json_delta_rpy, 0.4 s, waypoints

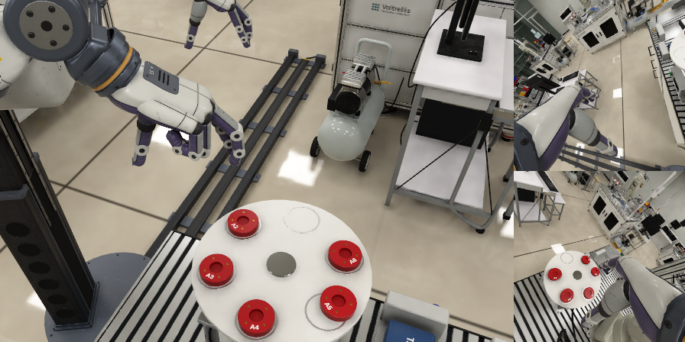R 401 -478 1363, 0 0 -100, 100 0 0, 96, tips 15 -12 123, 24 105 124, 6 106 125, -10 40 66, -21 39 60. L 449 -50 1288, 0 0 -100, -100 0 0, 96, tips 15 12 123, 21 -106 124, 4 -106 125, -13 -107 122, -28 -104 102. Base. Camera 451 -916 1746, 6 72 -69, 100 -9 0

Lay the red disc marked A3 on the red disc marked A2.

{"right": {"position": {"x": -0.8, "y": -1.5, "z": -0.2}, "rotation": {"roll": 0.0, "pitch": -0.1, "yaw": 0.0}, "thumb": {"thumb_x": -0.1, "thumb_y": 0.3, "thumb_z": 0.1}, "index": {"index_x": 0.1, "index_y": 0.0, "index_z": 0.0}, "middle": {"middle_x": -0.6, "middle_y": 0.0, "middle_z": 0.0}, "ring": {"ring_x": -0.1, "ring_y": 0.4, "ring_z": 0.6}, "little": {"little_x": -0.3, "little_y": 0.0, "little_z": 0.7}}, "left": {"position": {"x": -0.9, "y": -1.4, "z": 0.3}}, "base": {"forward": -0.2, "left": -0.3, "turn_left": 0.0}}
